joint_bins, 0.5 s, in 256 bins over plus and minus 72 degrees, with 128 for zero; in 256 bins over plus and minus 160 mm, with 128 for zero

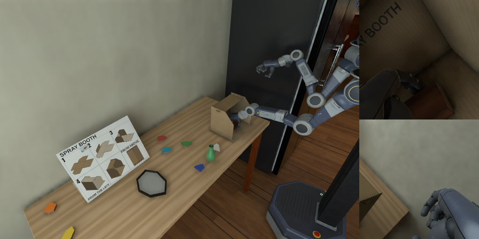R joints -32 32 47 113 2 -81 -29, 557 -198 322, 37 5 -93, 92 13 38, 21, tips 17 21 106, 17 72 107, 6 44 74, -10 40 66, -22 39 59. L joints -17 33 5 46 -6 -37 5, 641 57 26, 9 -1 -100, -98 18 -9, 74, tips 15 -1 125, 24 -91 126, 7 -91 126, -10 -40 61, -21 -39 55. Torso joints 741. Base. Camera 277 1197 946, 47 -65 -59, -83 -55 -7

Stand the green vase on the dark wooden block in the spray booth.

128 128 128 128 128 128 128 57 128 128 128 128 128 128 128 128 128 128 128 128 128 128 128 127 124 128 143 129 117 127 197 128 127 128 128 128 128 128 128 128 128 129 130 128 129 130 128 128 128 128
